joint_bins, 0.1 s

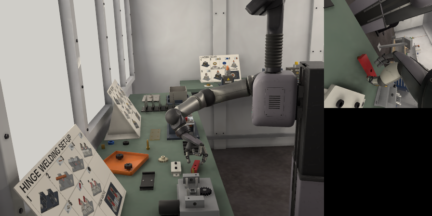R joints 75 3 91 79 -63 -80 -117, 342 186 888, 0 39 -92, -100 -1 0, 38, tips 12 14 104, 20 65 105, 5 65 105, -8 34 55. Torso joints 773. Base. Camera 135 1276 1403, 28 -93 -25, -96 -28 -5

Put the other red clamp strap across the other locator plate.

126 128 128 127 127 128 127 120 128 128 128 128 128 128 128 128 128 128 128 128 128 128 128 128
